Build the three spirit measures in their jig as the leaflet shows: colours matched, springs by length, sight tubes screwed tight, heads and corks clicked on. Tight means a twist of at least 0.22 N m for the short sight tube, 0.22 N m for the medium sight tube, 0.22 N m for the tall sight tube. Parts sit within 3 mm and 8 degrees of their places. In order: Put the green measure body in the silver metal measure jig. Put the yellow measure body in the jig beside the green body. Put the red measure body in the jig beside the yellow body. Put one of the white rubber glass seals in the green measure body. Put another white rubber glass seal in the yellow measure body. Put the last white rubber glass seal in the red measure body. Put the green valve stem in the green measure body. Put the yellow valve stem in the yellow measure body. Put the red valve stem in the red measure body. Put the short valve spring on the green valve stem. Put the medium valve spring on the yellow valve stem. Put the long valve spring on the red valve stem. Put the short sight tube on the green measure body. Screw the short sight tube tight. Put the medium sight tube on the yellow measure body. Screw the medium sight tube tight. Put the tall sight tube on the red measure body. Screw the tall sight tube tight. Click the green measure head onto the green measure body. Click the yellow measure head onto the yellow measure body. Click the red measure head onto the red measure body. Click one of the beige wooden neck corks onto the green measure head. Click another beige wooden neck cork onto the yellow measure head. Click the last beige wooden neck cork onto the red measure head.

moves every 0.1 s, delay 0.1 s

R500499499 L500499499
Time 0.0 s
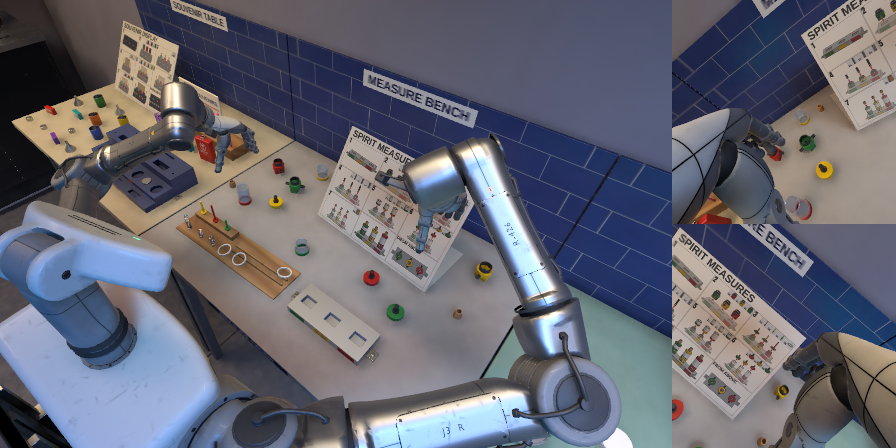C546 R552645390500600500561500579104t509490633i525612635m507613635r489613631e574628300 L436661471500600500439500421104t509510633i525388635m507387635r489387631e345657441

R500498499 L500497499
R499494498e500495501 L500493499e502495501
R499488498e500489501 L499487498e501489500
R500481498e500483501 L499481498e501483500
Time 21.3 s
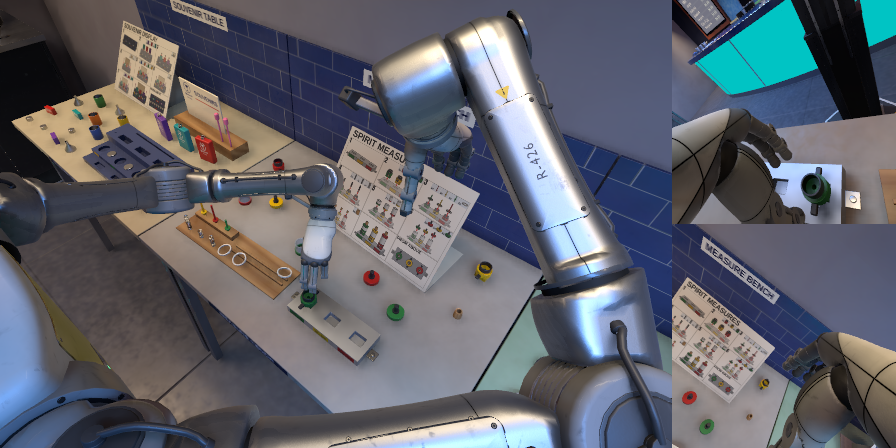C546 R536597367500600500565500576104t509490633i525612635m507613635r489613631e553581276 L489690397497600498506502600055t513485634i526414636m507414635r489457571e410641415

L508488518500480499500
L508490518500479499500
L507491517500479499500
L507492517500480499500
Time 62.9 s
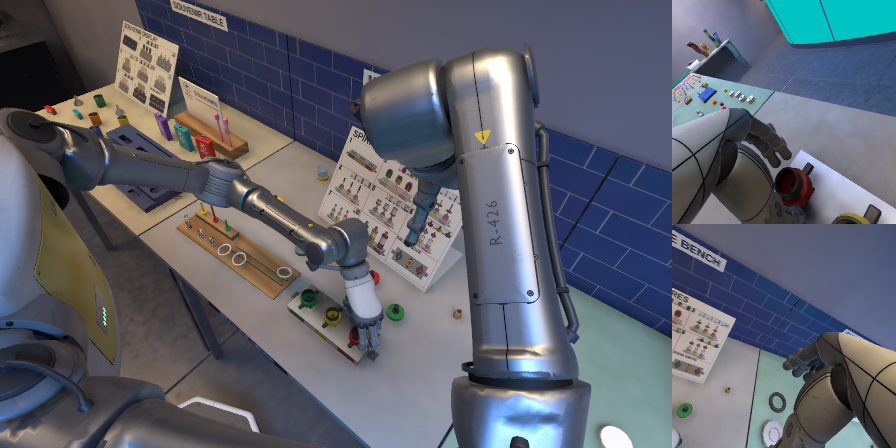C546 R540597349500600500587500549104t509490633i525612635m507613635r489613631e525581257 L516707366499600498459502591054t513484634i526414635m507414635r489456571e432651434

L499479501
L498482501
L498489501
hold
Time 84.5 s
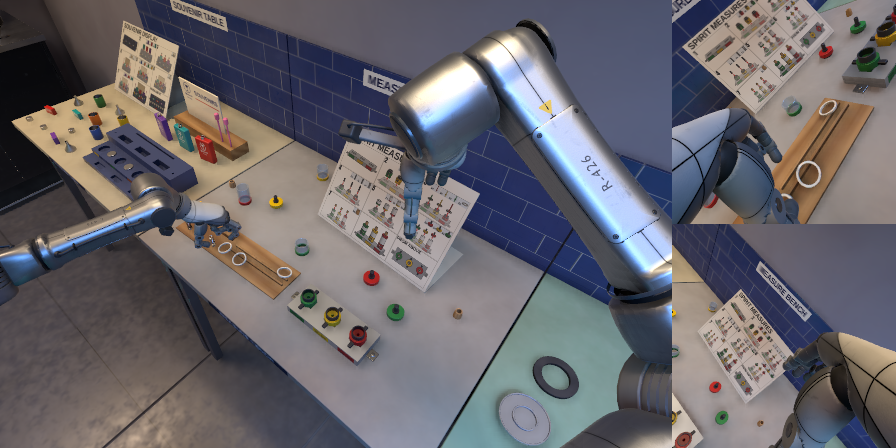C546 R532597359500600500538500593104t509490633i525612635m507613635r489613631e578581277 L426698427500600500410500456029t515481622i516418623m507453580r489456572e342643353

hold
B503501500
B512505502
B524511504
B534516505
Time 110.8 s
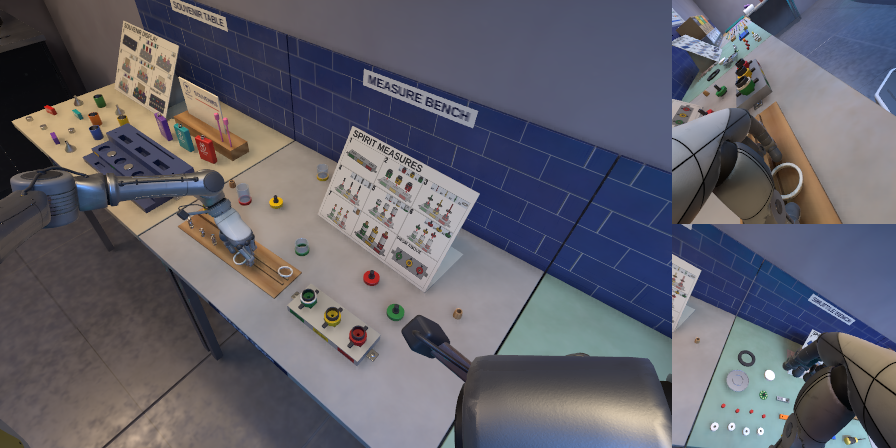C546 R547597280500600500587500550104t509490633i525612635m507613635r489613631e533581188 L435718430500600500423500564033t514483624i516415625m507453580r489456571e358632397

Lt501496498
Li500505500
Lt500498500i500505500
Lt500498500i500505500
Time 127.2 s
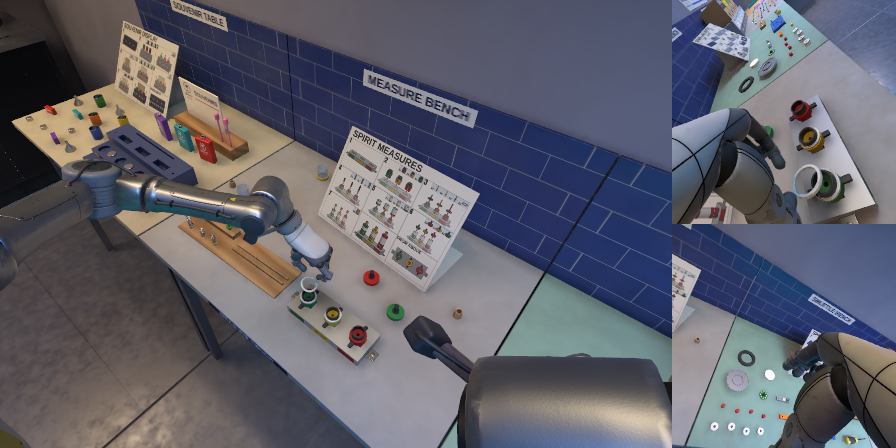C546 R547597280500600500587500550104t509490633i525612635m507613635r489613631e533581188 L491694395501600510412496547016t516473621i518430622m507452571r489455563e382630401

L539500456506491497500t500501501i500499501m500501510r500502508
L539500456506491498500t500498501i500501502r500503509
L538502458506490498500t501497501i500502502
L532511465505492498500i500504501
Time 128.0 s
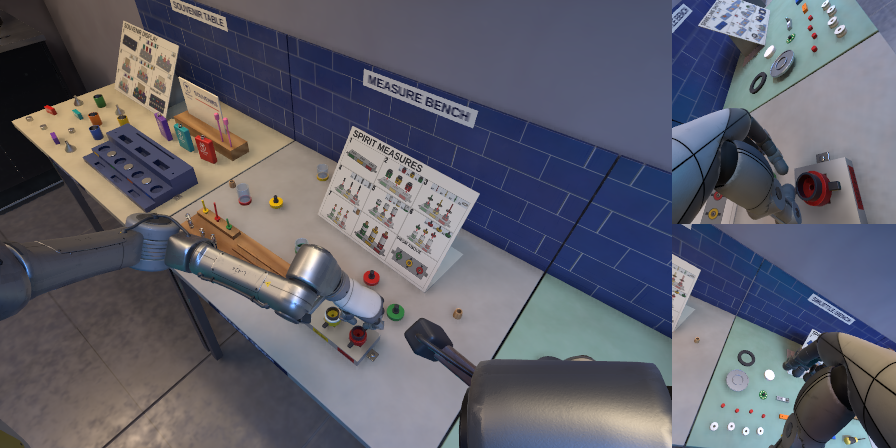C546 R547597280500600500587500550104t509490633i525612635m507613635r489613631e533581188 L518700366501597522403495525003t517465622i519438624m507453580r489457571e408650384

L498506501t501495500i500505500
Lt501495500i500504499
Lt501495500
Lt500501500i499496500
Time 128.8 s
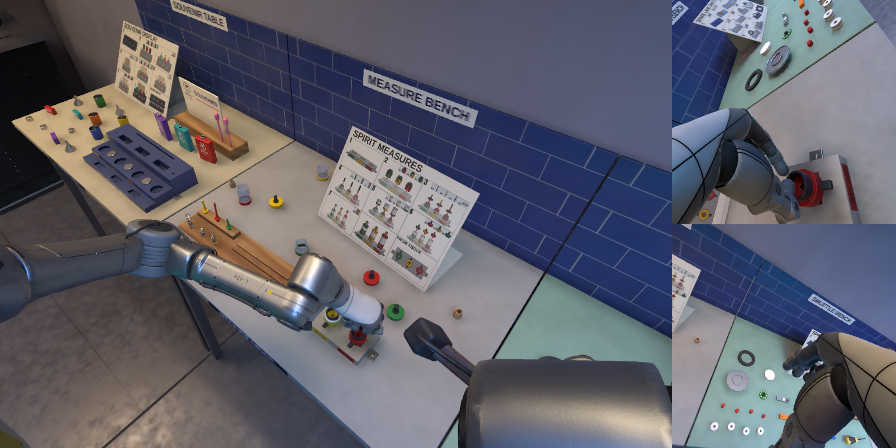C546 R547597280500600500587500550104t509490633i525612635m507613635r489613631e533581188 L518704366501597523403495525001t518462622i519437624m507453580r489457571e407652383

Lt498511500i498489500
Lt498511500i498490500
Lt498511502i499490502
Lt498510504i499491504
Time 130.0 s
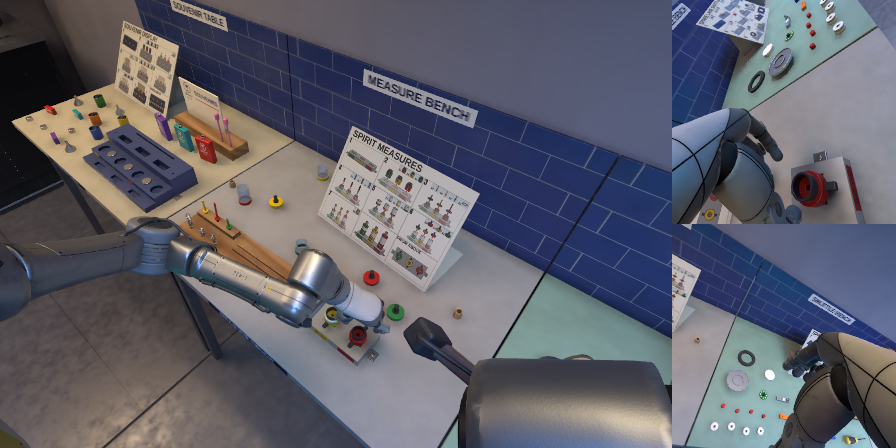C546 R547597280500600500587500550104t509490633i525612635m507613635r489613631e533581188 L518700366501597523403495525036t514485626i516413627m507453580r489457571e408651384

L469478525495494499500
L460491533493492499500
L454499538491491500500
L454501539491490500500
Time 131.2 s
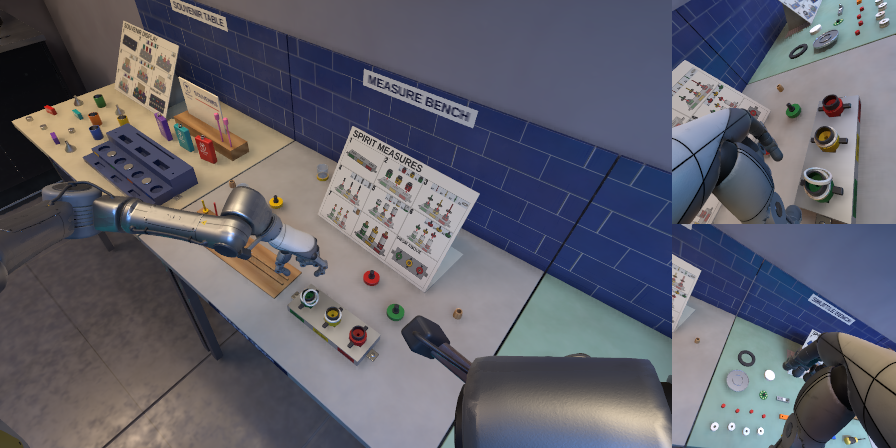C546 R547597280500600500587500550104t509490633i525612635m507613635r489613631e533581188 L483691396501600500400501500036t514485626i516413627m507453580r489457571e369639396

hold
hold
Lt499502502i500497503m500500504
Lt498509507i503488507m499496523
Lt496518508i504484508m498472546
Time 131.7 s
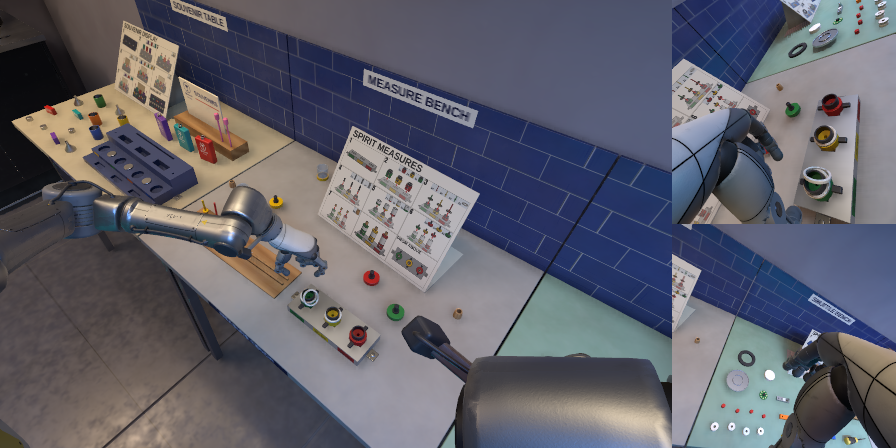C546 R547597280500600500587500550104t509490633i525612635m507613635r489613631e533581188 L483691396500600500400500500039t513487627i516410630m507453584r489457571e369638396

Lt496519504i505480503m499446546
Lt498514500i506489500m500443527
Lt499507499i505494499m502467507
Lt499504499m502484500
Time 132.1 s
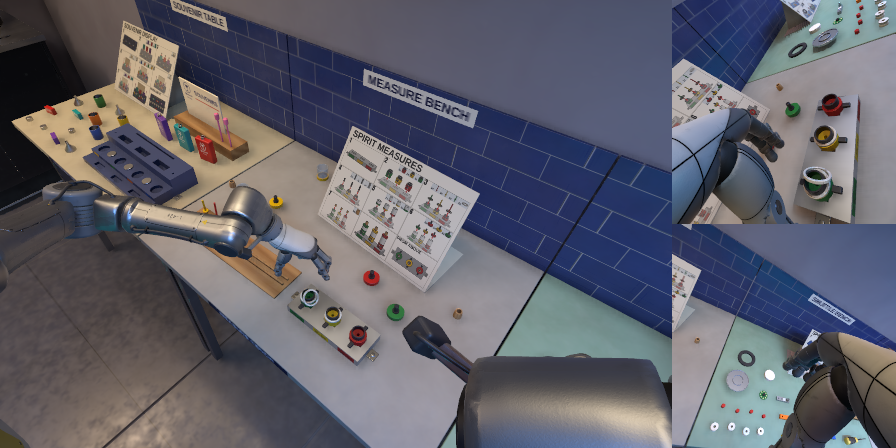C546 R547597280500600500587500550104t509490633i525612635m507613635r489613631e533581188 L483691396500600500400500500099t509508633i523389635m505397636r489457571e369638396

hold
hold
L502492498502499500500t501495501i500504501m500503500
L505485496505498500500t501492501i500508501m500507500
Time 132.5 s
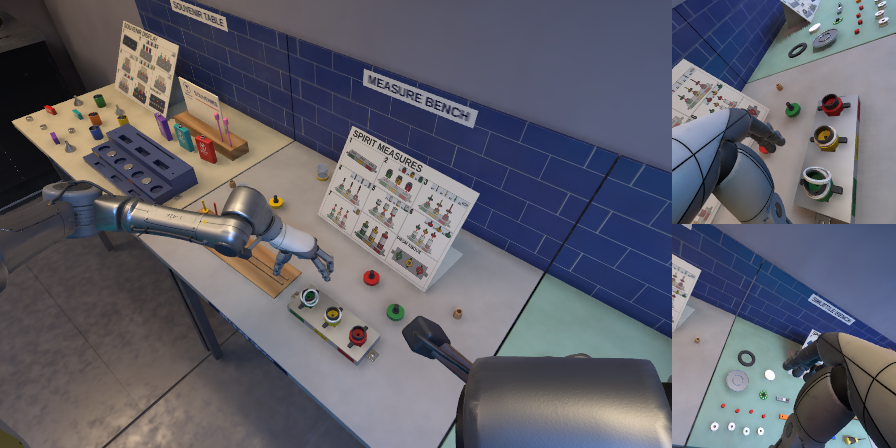C546 R547597280500600500587500550104t509490633i525612635m507613635r489613631e533581188 L483691396500600501400500500104t509510633i525388635m507388635r489457571e369638396

L509485494510496501500t502490500i500510500m500510500
L512491492514495502500t502490500i500510500m500510500
L515496491516494502500t502490500i501510500m500510500
L516499491516494501500t502490500i500510500m500511500
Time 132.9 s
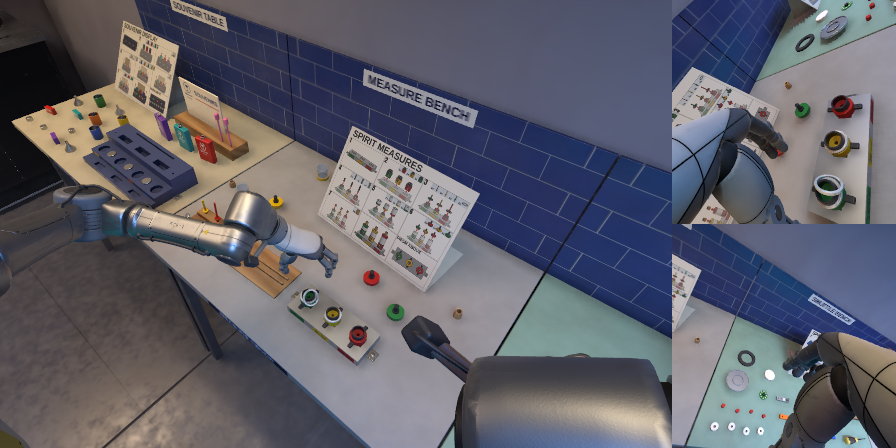C546 R547597280500600500587500550104t509490633i525612635m507613635r489613631e533581188 L487687394498599515400499494081t511497634i525401635m507400635r489457571e374640396

L515502491516494501500t502490500i500510500m500511500
L514502491515494501500t500496500i500501500m500502500
L510502493512495501500t500500501i501500500m499500500
L507501495509497501500t500498500i500502500m500502500
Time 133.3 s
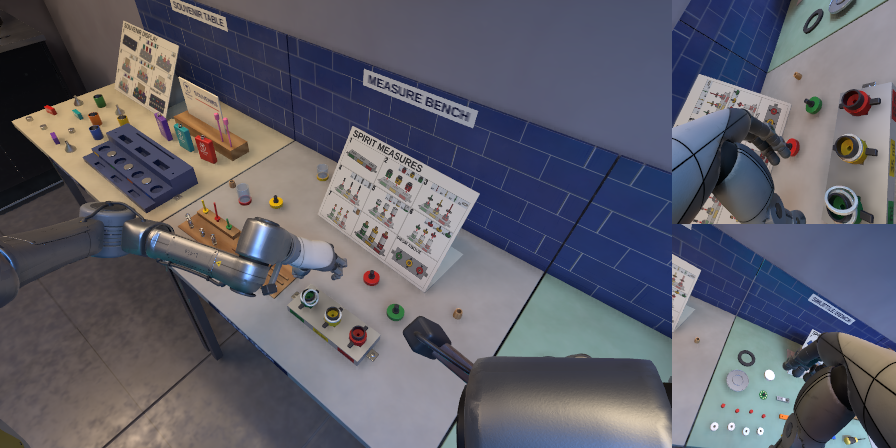C546 R547597280500600500587500550104t509490633i525612635m507613635r489613631e533581188 L493687392494594535401500485063t512488634i526409636m507409635r489457571e384648391

L503500497505498501500t500496500i500503500m500503500
Lt500499500i500501500m500501500
Lt500499500i500501500m500501500
hold
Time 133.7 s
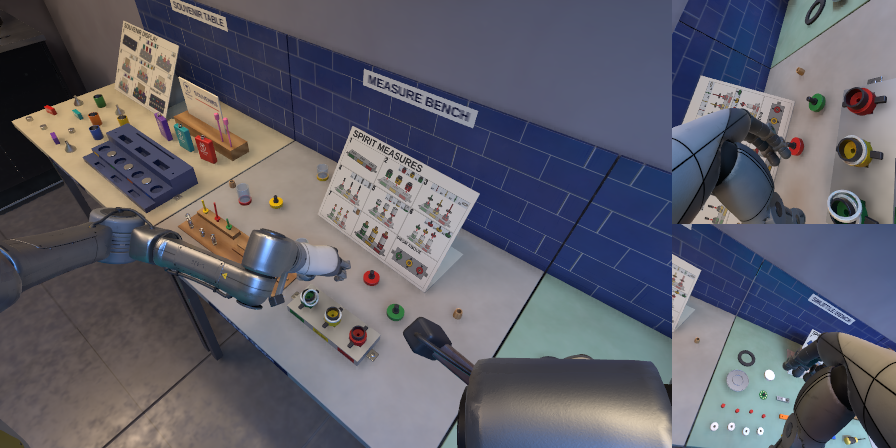C546 R547597280500600500587500550104t509490633i525612635m507613635r489613631e533581188 L494687391492591540402500482059t513486634i526411636m507411635r489457571e388650389

B500499501
B501493507
B504480519
B507466533
L503499496 B509453544
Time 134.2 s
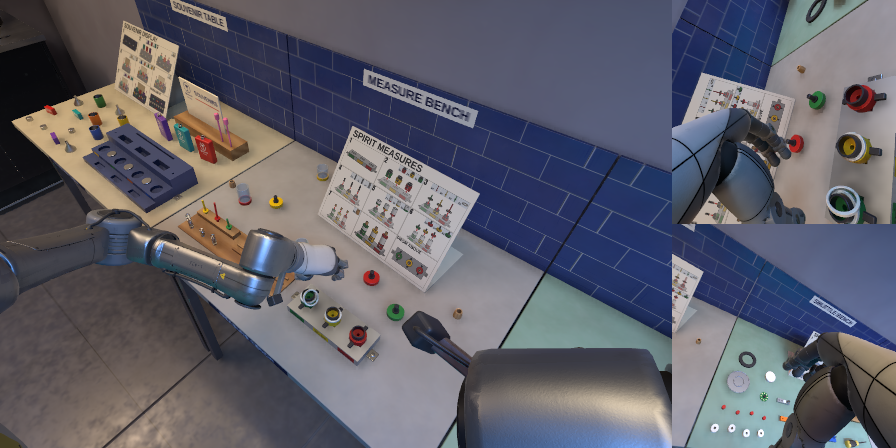C546 R547597282500600500586500552104t509490633i525612635m507613635r489613631e537581188 L492688392492591540402500480057t513486634i526412636m507412635r489457571e387650387

B511445553
B513439558
B513438560
B513441557
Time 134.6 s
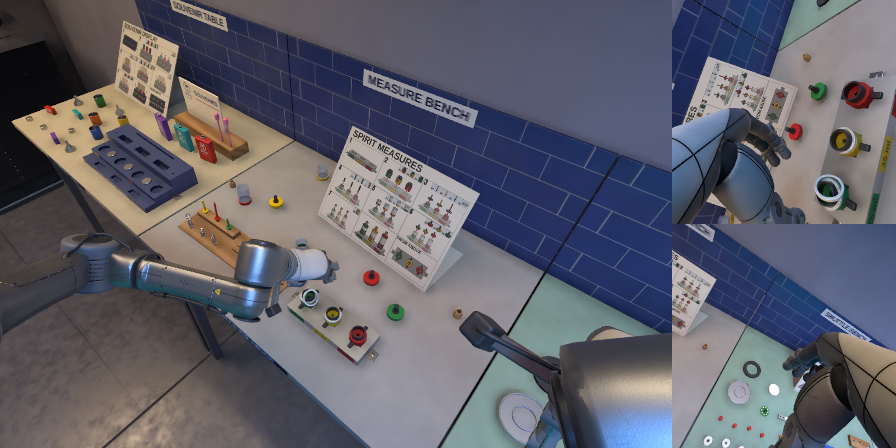C546 R558597286500600500577500563104t509490633i525612635m507613635r489613631e559581193 L487687388486591539406500466057t513486634i526412636m507412635r489457571e383650369

B511448551
B509457542
B506470529
B503484515
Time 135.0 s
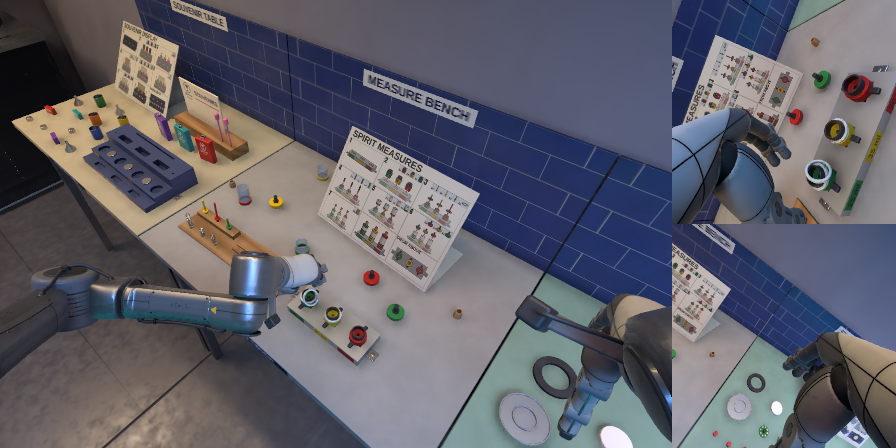C546 R566597294500600500567500574104t509490633i525612635m507613635r489613631e581581203 L482688384480591536412500453057t513486634i526412636m507412635r489457571e381650350

hold
hold
hold
L500499499
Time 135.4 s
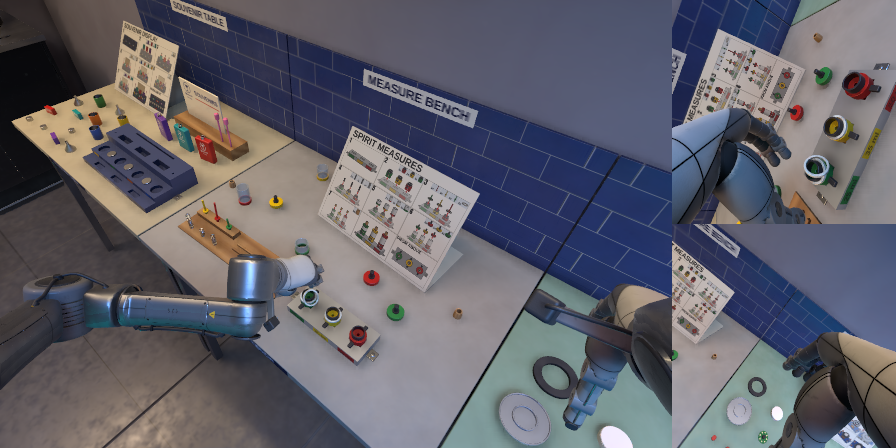C546 R567597296500600500565500576104t509490633i525612635m507613635r489613631e584581205 L480687384479591536413500450057t513486634i526412636m507412635r489457571e380650346

hold
hold
hold
hold
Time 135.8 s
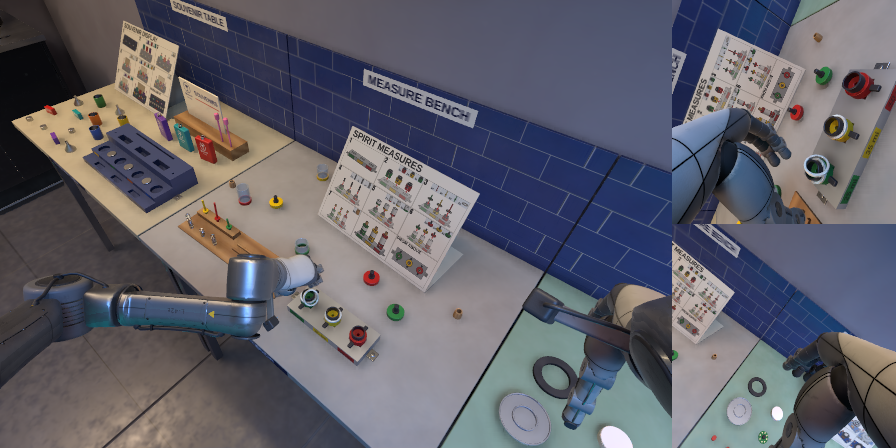C546 R567597296500600500565500576104t509490633i525612635m507613635r489613631e584581205 L480687384479591536413500450057t513486634i526412636m507412635r489457571e381650346

L503500499503499502500
L509501498507497505500
L516503497510495507500
L519503497513494509500
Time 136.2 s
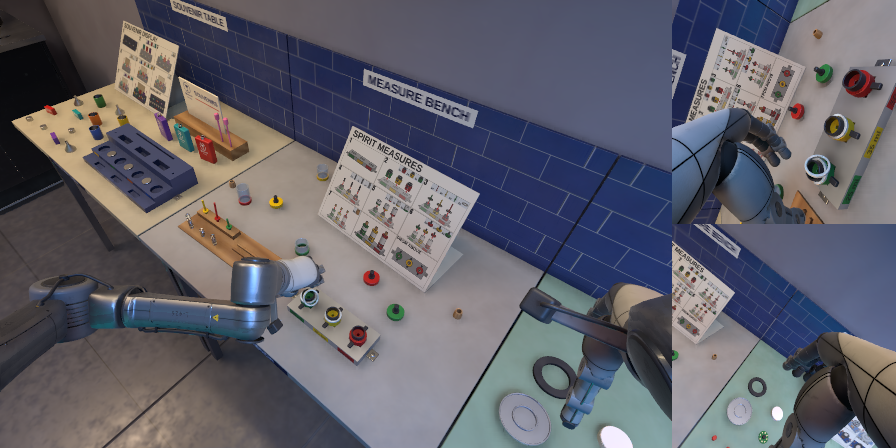C546 R566597296500600500565500576104t509490633i525612635m507613635r489613631e584581205 L481688384476589539414499449057t513486634i526412636m507412635r489457571e384651346

L521504497515493510500
L520506497515493510500
L519513497514494510500
L516520497513495509500
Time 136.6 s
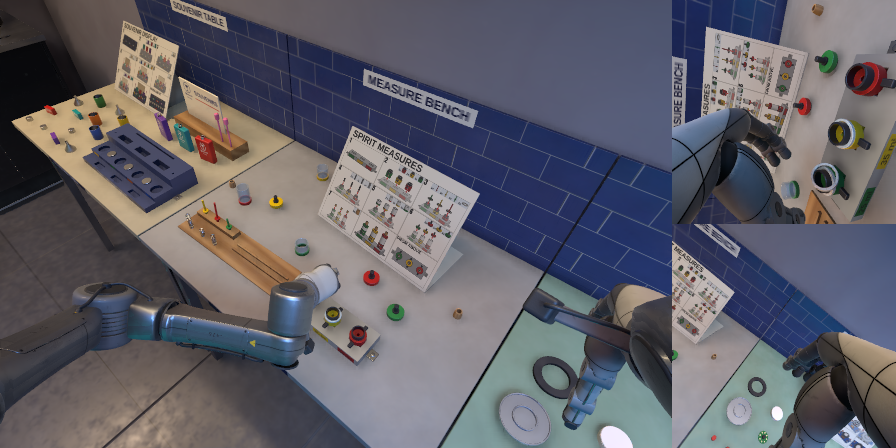C546 R567597296500600500565500576104t509490633i525612635m507613635r489613631e584581205 L489690384461576552420499440057t513486634i526412636m507412635r489457571e401655345

L509524497508497505500
L503523498
L498515500
hold
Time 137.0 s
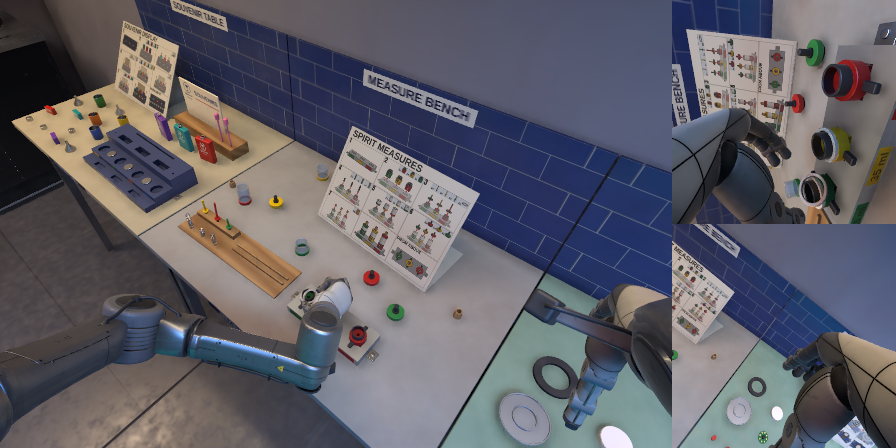C546 R567597296500600500565500576104t509490633i525612635m507613635r489613631e584581205 L493698383452566558423500436057t513486634i526412636m507412635r489457571e410659340

hold
hold
L496505504500502500500e496496504
L493511509500504500500
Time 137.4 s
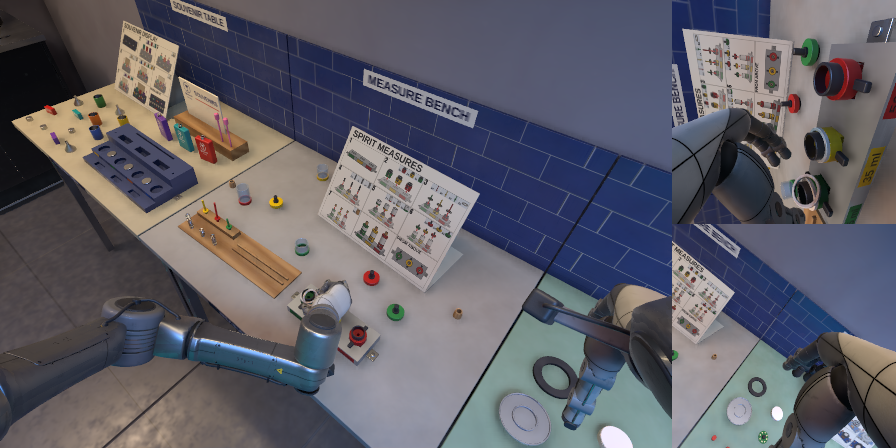C546 R567597296500600500565500576104t509490633i525612635m507613635r489613631e584581205 L493700383452566558423500437057t513486634i526412636m507412635r489457571e410659340

L490514511499504499500
L490513511499503499500
L491511510
L493508508
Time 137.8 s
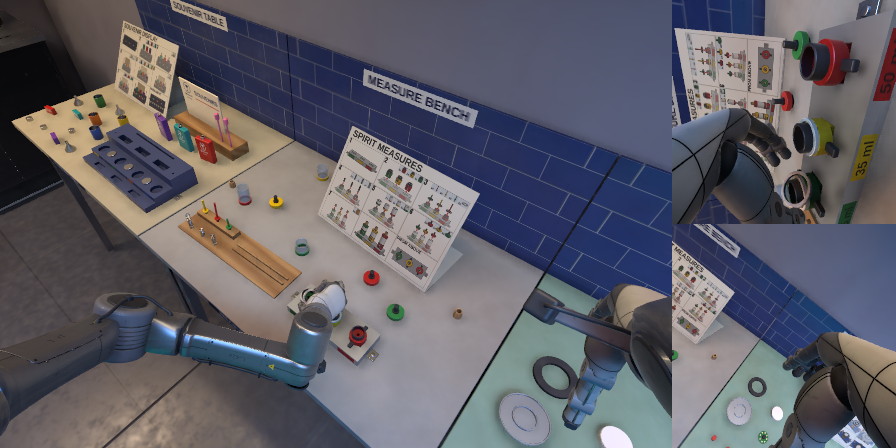C546 R567597296500600500565500576104t509490633i525612635m507613635r489613631e584581205 L491705387455566560420500440057t513486634i526412636m507412635r489457571e405658341

L495504504
hold
hold
hold
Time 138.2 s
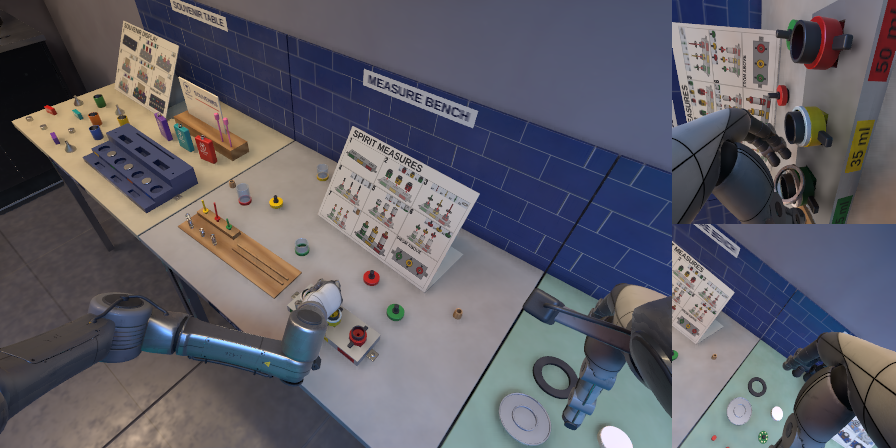C546 R567597296500600500565500576104t509490633i525612635m507613635r489613631e584581205 L489707390456567560420500441057t513486634i526412636m507412635r489457571e404658341

L499500500t500497500i500504500m500503500
Lt501495500i500505500m500505500
Li500505500m500505500
Lt501496500i500506500m500505500
Lt501496500i500506500m500505500
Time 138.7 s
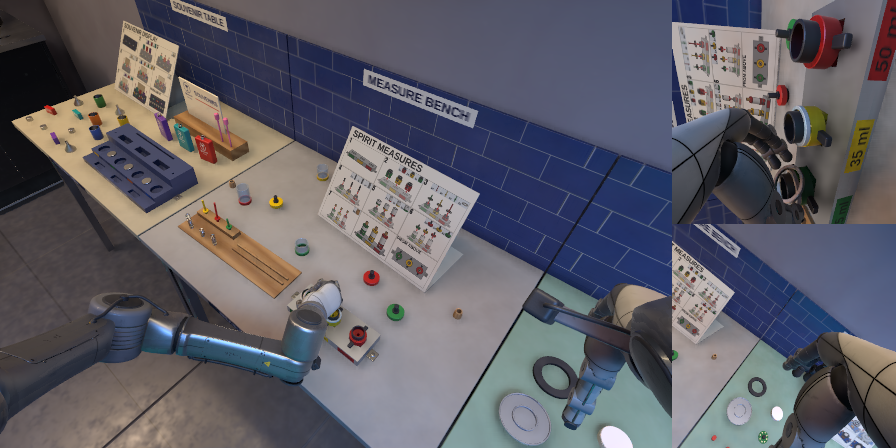C546 R567597296500600500565500576104t509490633i525612635m507613635r489613631e584581205 L489708390456567560420500441048t513481634i526417636m507417635r489457571e404658341

Li500506500m500505500
Lt501497500i500506500m500505500
Lt501496500i500506500m500505500
L501496497t500501500i500501500m500505500
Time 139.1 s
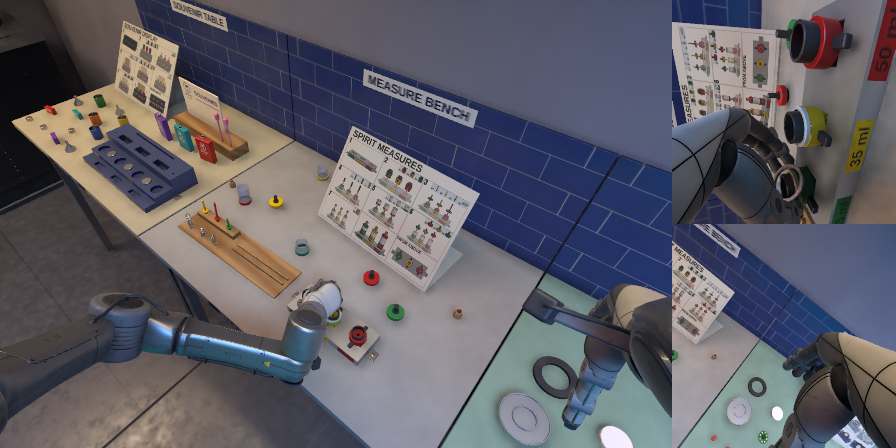C546 R567597296500600500565500576104t509490633i525612635m507613635r489613631e584581205 L489708390456567560420500441038t514478634i526425636m507423635r489457571e404658341

L503492494m500505500
L505489492t501493499i499505499m500502499
L505488492t501485497i499508498m500503498r500500497
L504486493t501487498i499506499m500502499
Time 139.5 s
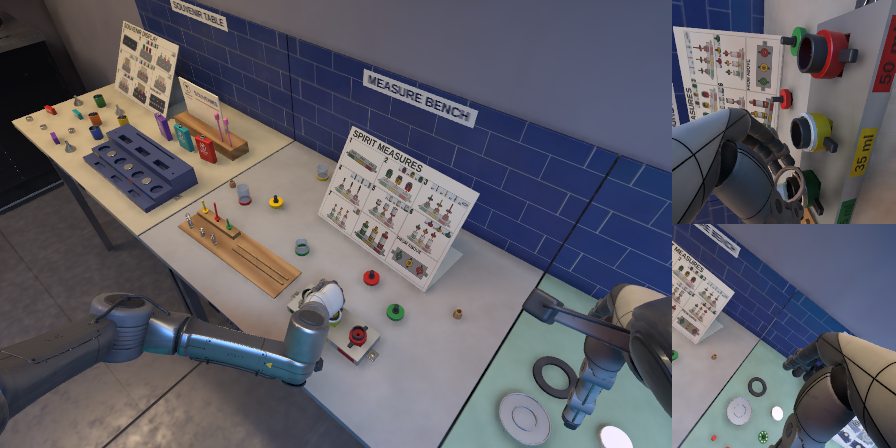C546 R567597296500600500565500576104t509490633i525612635m507613635r489613631e584581205 L490705388456567560419500441036t514479634i526426636m507426635r489457571e405658341

L502485495t501488498i499507499m500504499r500500497
L501490497t501487498i499508498r500500497
Lt501488498m500505498r500500497
L499499499t501487498r500500497
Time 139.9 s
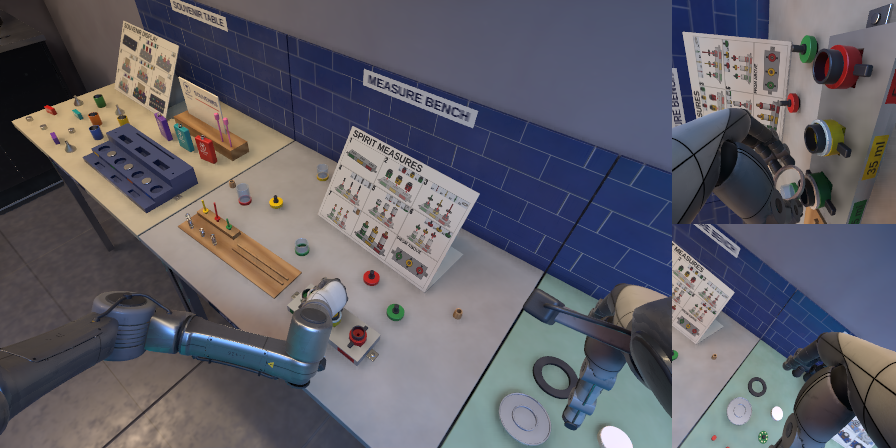C546 R567597296500600500565500576104t509490633i525612635m507613635r489613631e584581205 L492700386456567560419500441035t514477634i526426636m507425635r489457567e406658342

Lt501486497r500499497
L499497499t501486497r500499497
L500489496t501485497r500499497
L503481490498501499500t501485497i499508498m500505498r500499498e502494505
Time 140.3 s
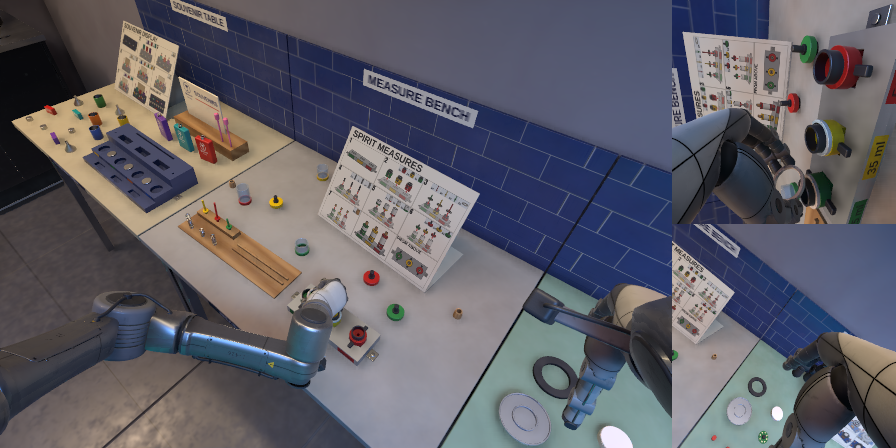C546 R567597296500600500565500576104t509490633i525612635m507613635r489613631e584581205 L492700386456567560420500441035t514477634i526426636m507426635r489456563e406658342

L508482476495504497500t501485497i499509498e503497503
L514487462492506496500t501484497m500506498r500498499e505503497
L517493453491506495500t501483497i498510498e508509491
L519496451490506495500t501483496e510510490
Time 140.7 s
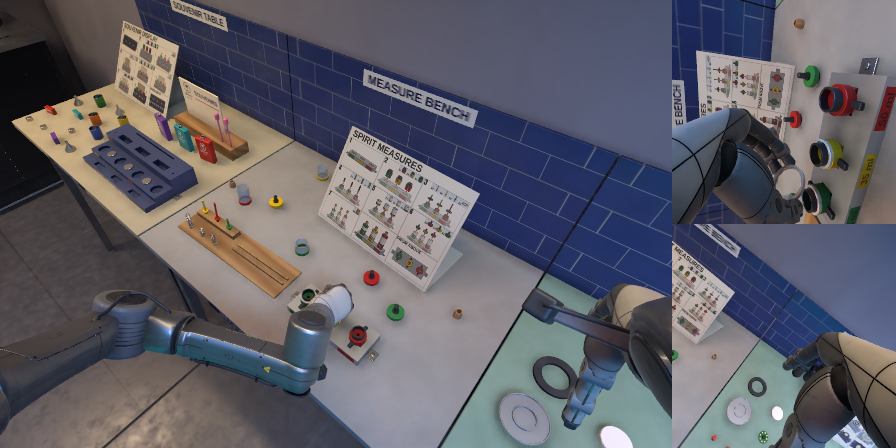C546 R567597296500600500565500576104t509490633i525612635m507613635r489613631e584581205 L496694374462573557416499446035t514477634i526427636m507426635r489454561e406657342

L518498451490506495500t501483496i498510497m499507498e510511489
L518498451490507495500t501483496e511511488
L518498451490507494500t501483496e511511487
L518498451490507494500t501483496e512510486
